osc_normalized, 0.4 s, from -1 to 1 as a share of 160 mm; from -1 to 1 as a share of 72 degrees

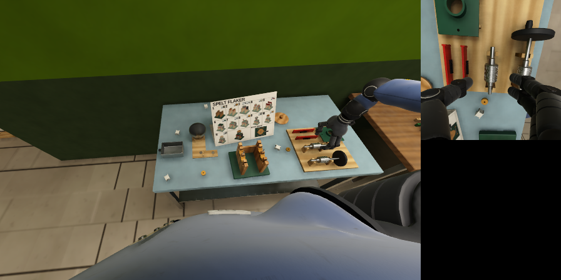R 478 -761 126, 0 1 -100, -99 12 0, 74, tips 0 -49 176, 15 47 178, -15 47 178. Base. Camera 122 -26 894, 53 -10 -84, -20 -98 -1

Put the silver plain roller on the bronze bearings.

[-0.003, -0.015, -0.153, -0.006, 0.005, 0.002, 0.19, 0.000, 0.018, 0.000, 0.000, -0.019, 0.000, 0.000, -0.019, 0.000, 0.000, 0.000, 0.000]
